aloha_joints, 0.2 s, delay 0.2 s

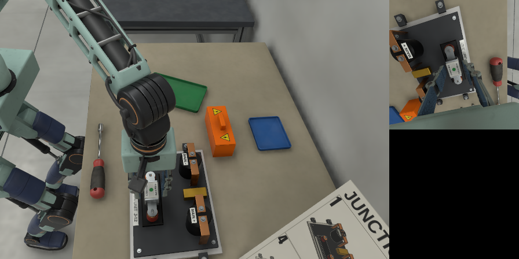R joints 14 40 -29 81 20 65 36, 512 -303 68, 0 0 -100, -99 -14 0, 46. Torso joints 297. Camera 555 -620 674, 7 63 -77, 100 0 9
[0.242, 0.693, -0.498, 1.408, 0.346, 1.128, 0.637, 0.34, 0.297]

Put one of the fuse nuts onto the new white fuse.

[0.223, 0.620, -0.481, 1.426, 0.300, 1.166, 0.546, 0.31, 0.297]
